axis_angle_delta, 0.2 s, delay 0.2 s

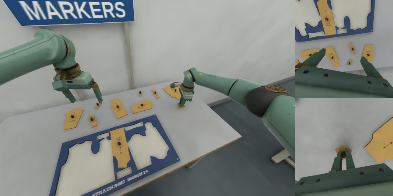R 631 -226 46, 0 0 -100, 100 1 0, 12. L 477 268 227, 0 0 -100, 0 100 0, 110. Base. Camera 171 1 524, 73 1 -68, 1 -100 0

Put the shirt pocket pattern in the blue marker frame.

right position: -2.0 2.8 0.3; rotation: 0.00 0.06 1.00 1.3; gripper: 0.0
left position: 0.0 0.0 0.0
base: 0.0 0.0 0.0
